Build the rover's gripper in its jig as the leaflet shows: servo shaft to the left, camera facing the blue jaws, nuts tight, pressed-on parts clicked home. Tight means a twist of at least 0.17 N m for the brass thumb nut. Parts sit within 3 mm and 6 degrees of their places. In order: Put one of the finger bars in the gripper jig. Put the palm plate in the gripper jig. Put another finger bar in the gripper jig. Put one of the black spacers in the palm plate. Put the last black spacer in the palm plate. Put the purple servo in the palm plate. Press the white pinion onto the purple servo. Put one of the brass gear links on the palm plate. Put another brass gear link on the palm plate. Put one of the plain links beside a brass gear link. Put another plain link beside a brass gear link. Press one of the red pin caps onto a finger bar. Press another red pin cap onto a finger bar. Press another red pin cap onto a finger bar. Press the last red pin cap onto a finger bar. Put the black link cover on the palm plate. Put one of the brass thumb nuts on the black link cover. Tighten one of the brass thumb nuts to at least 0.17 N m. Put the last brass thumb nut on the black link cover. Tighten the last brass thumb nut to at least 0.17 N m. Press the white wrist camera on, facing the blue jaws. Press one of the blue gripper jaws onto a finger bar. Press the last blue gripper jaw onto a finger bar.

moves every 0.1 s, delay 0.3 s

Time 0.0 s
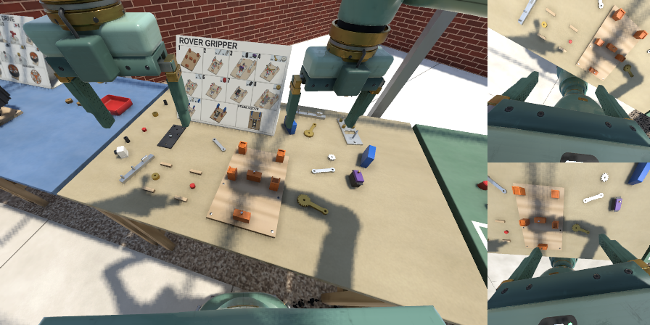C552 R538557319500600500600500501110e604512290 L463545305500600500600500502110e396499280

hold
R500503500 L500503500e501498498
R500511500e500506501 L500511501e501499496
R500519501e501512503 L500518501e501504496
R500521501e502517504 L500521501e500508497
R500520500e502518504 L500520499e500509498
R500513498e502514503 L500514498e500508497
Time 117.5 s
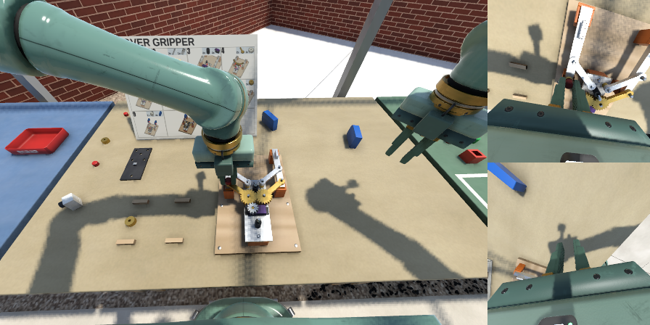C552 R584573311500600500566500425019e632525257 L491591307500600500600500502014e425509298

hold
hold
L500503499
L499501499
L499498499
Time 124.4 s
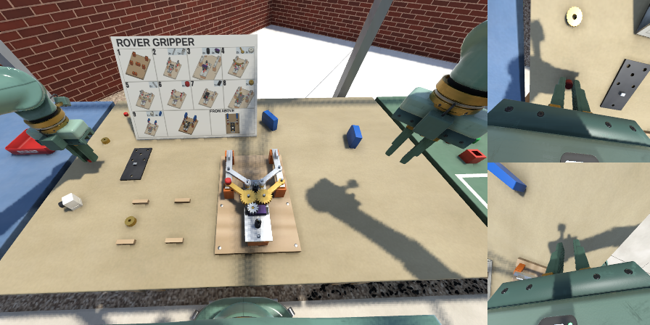C552 R584573311500600500566500425019e632525257 L386601334500600500600500502014e372532265

hold
L514493498
L530487496e503490504
L541486494e505489507
L548489492e506490508
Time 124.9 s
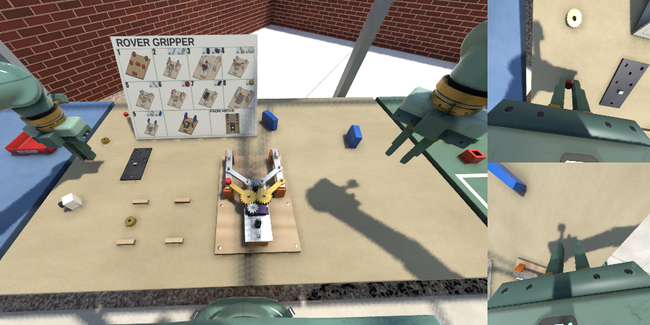C552 R584573311500600500566500425019e632525257 L386600334500600500600500502014e372531265

L551492492e509489512
L552493491
L552492491
L552492490
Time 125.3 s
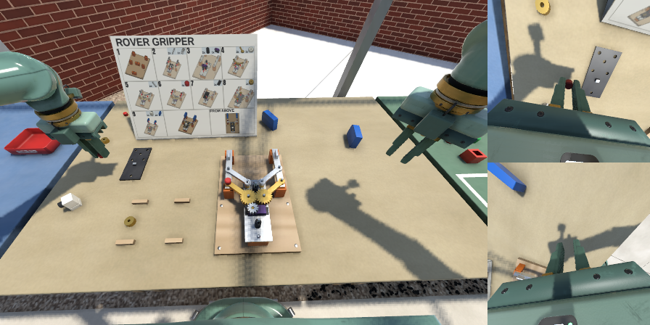C552 R584573311500600500566500425019e632524257 L403594332499600500600501502014e373526267

L552492491
L553493492
L553493492
L552493491
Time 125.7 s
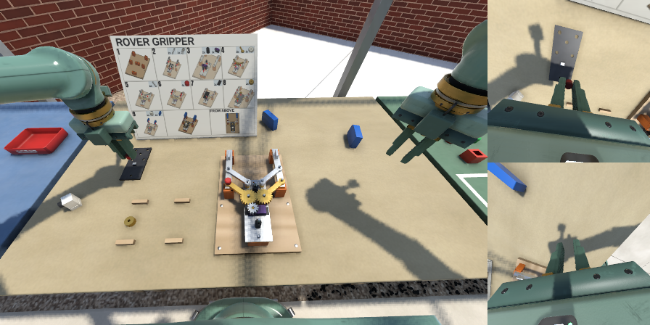C552 R584573311500600500566500425019e632524257 L426591328499600500600501502014e379521274

L552491491
L553490491
L553491491
L552492492
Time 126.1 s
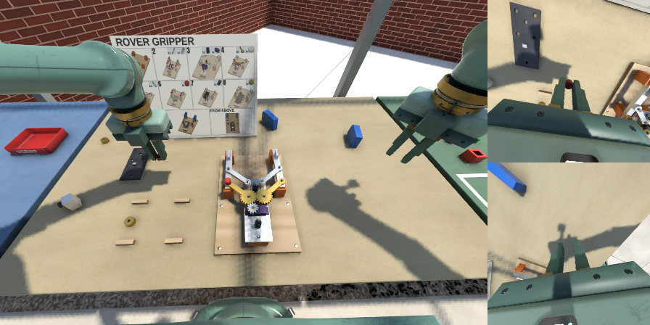C552 R584573311500600500566500425019e632524257 L448588324499600500600501502014e391516284

L550492492
L546493492
L540496492
L533501494
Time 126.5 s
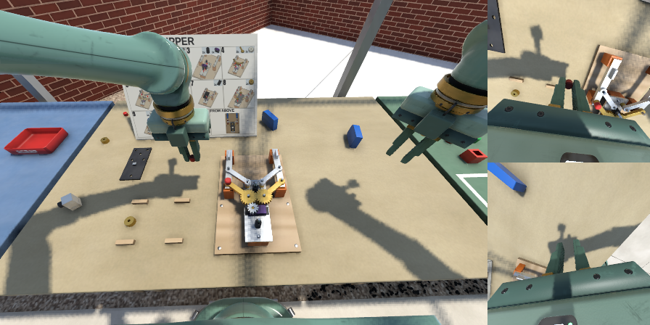C552 R584573311500600500566500425019e632524257 L472584320499600500600501502014e408510293

L519508497
L506513499
L500509500
hold
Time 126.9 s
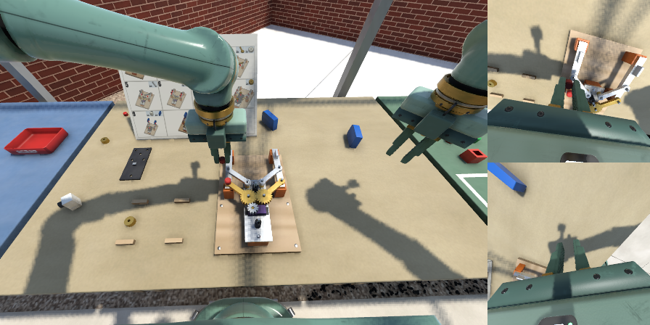C552 R584573311500600500566500425019e632524257 L489583317499600500600501502014e423508297

hold
hold
hold
L499500500
L499500499
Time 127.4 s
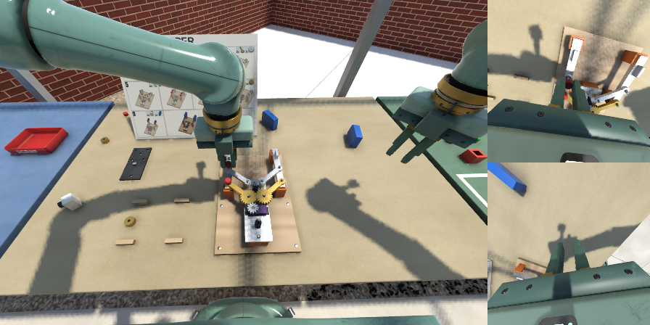C552 R584573311500600500566500425019e632524257 L491587317500600500600500502014e425510299

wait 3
L500500500
L500501500
L500504499
L500505499
L500506500
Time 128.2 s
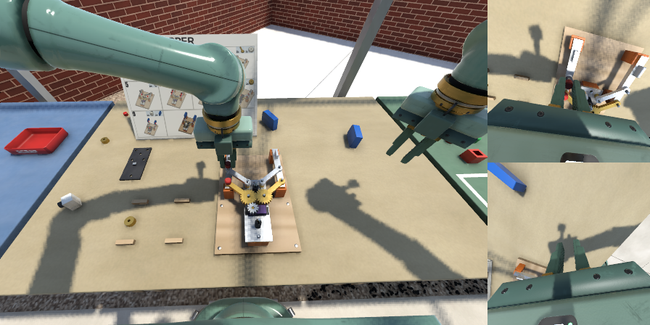C552 R584573311500600500566500425019e632524257 L491587317500600500600500502014e424510299

L500506500
hold
hold
hold
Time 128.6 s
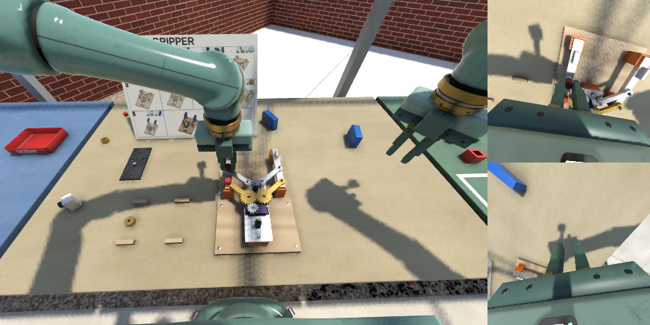C552 R584573311500600500566500425019e632524257 L491590317500600500600500502014e425511299

L500502500
L500504500
L500505499
L500507499
hold
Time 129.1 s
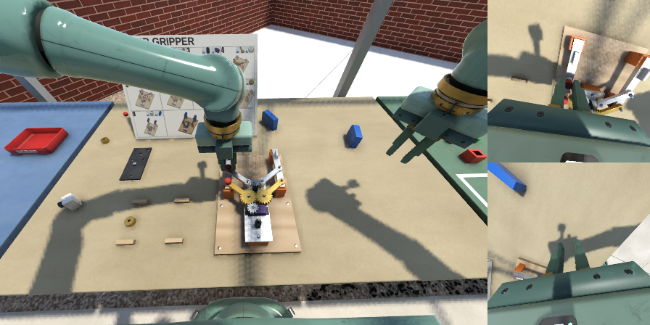C552 R584573311500600500566500425019e632524257 L491590317500600500600500502014e425512299

hold
L500504499
L500502499
L500499499
L501497499
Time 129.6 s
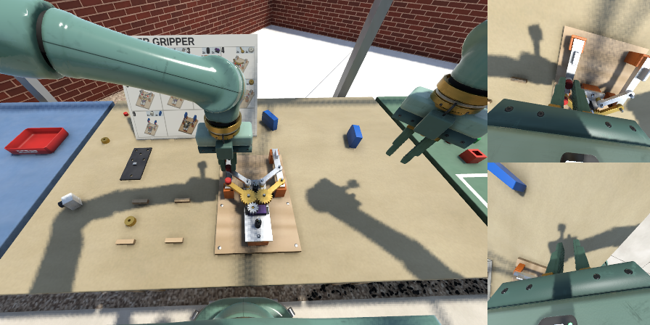C552 R584573311500600500566500425019e632525257 L491591317500600500600500502014e425512300

hold
hold
L500498500
hold
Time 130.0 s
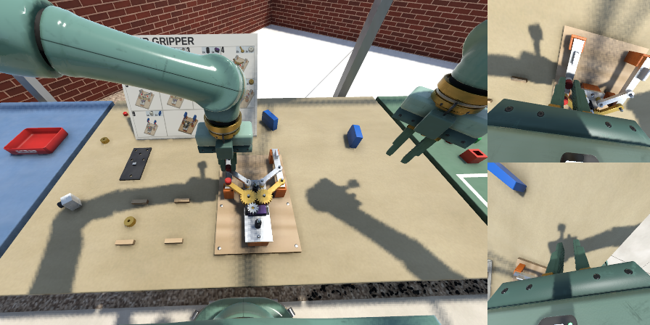C552 R584572311500600500566500425019e632524257 L491590317500600500600500502014e425512299

hold
L500501499
L500503499500500500514
L500503499500500500509
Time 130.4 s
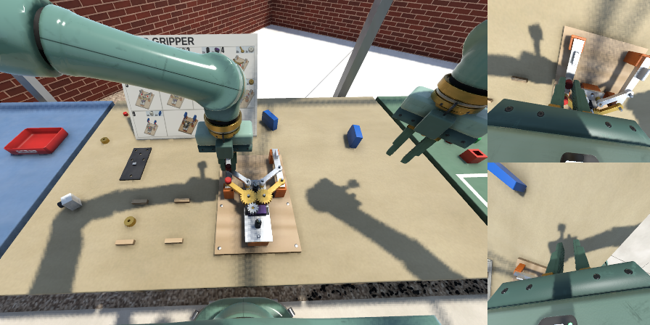C552 R584573311500600500566500425019e632524257 L491590317500600500600500502014e425512299

hold
hold
hold
hold
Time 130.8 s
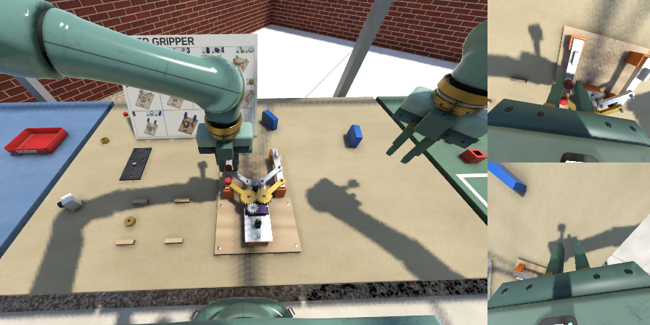C552 R584573311500600500566500425019e632524257 L491591317500600500600500502023e425512299

hold
L500486500
L500473500
L500470499
L500473499
L500478499
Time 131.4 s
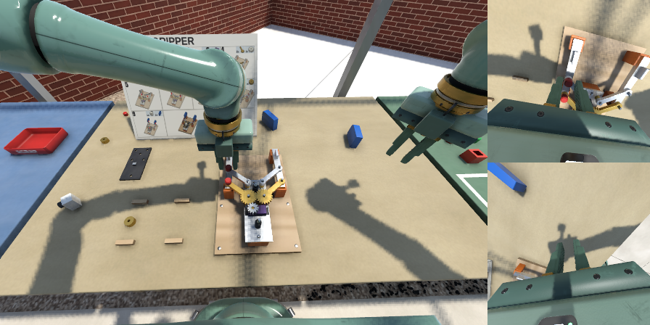C552 R584573311500600500566500425019e632524257 L491587317500600500600500502023e425511299

L500484499
L500492499
hold
hold
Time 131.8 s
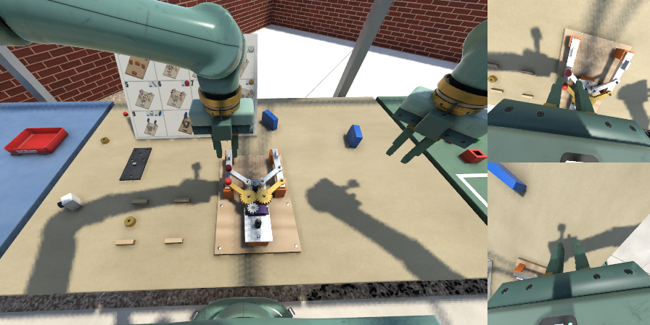C552 R584573311500600500566500425019e632524257 L491576317500600500600500502023e424504296

hold
hold
B500502496
B500506486
B501512472
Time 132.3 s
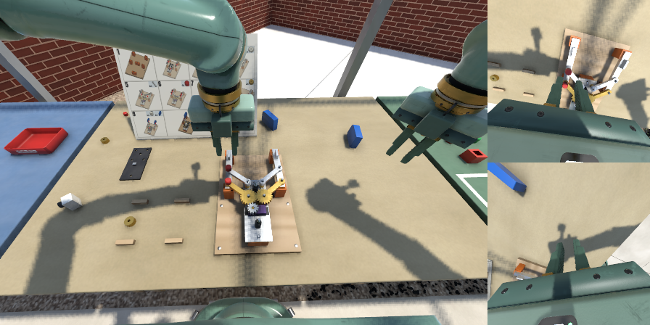C552 R584573311500600500566500425019e632524257 L491575317500600500600500502023e424503296

B502518459
B502524446
B503528437
B503530431
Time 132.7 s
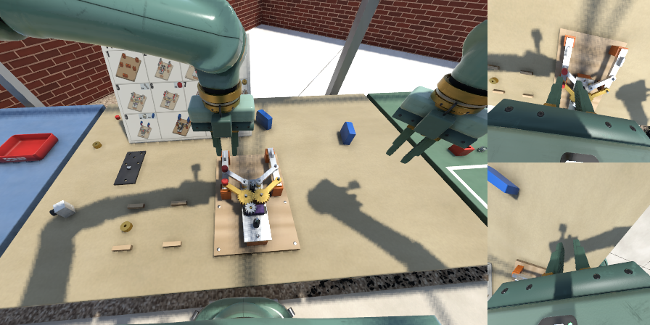C552 R584573311500600500566500425019e632524259 L491575317500600500600500502023e424503294

B503531429
B504532427
B504531431
B503527439
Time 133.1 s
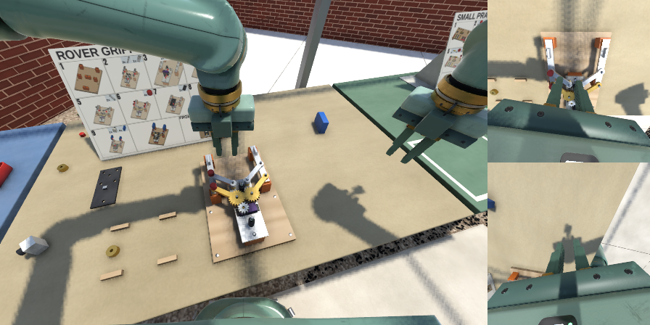C552 R584573311500600500566500425019e633524261 L491575317500600500600500502023e424503293

L500499500 B502523448
B501517460
B501511474
B500506488
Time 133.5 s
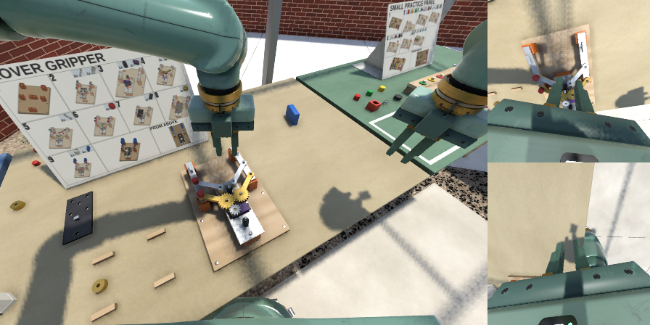C552 R584572311500600500566500425019e633524260 L491575317500600500600500502023e424503294

hold
hold
hold
hold
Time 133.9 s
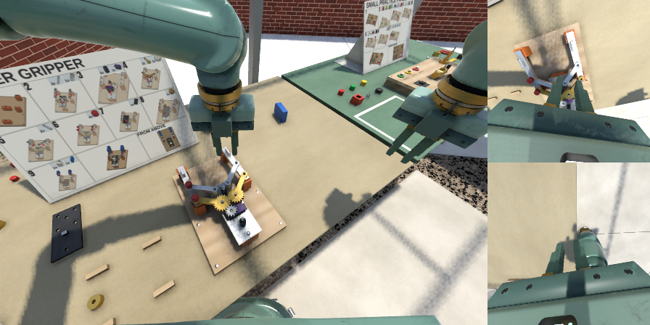C552 R584573311500600500566500425019e632524257 L491575317500600500600500502023e424503295

hold
L495484499500502500500
L487469499500505500500
L471468497500510500500
L457477496500515500500
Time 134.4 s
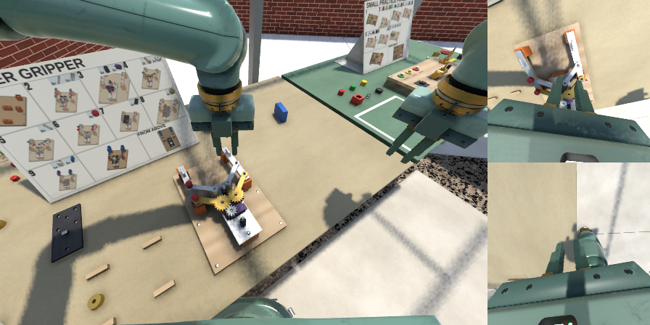C552 R584573311500600500566500425019e632524257 L491574317500600500600500502023e424503295

L448488496500518500500
L446496496500519501500
L445500496500519501500
L445500496499519501500
